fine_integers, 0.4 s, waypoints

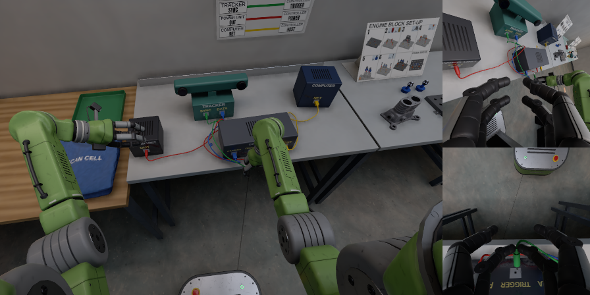R 510 -192 910, 4 0 -100, -5 100 0, 59, tips 18 -38 147, 18 38 147, -18 9 144, -18 -9 144. L 555 211 1120, 32 -71 -63, -23 -70 67, 20, tips 18 18 147, 18 -18 146, -18 -18 147, -18 18 147. Base. Head -6 55. Camera 103 -7 1667, 57 -6 -82, -11 -99 0
51026,-19238,91027,-849,30973,-36,5922,1835,-3769,14675,1842,3753,14693,-1842,856,14352,-1842,-856,14358,55548,21132,111960,23013,-1171,5019,1974,1839,1789,14697,1842,-1786,14608,-1842,-1788,14662,-1842,1829,14684,0,0,0,-1058,9585

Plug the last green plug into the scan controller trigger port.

53193,-19640,89793,-1099,31332,-70,5996,1835,-3815,14699,1842,3776,14696,-1842,-699,13575,-1842,753,13510,55692,21115,111890,23011,-1171,5006,1983,1839,1779,14696,1842,-1804,14615,-1842,-1778,14666,-1842,1799,14674,-5,2,0,-1063,9568
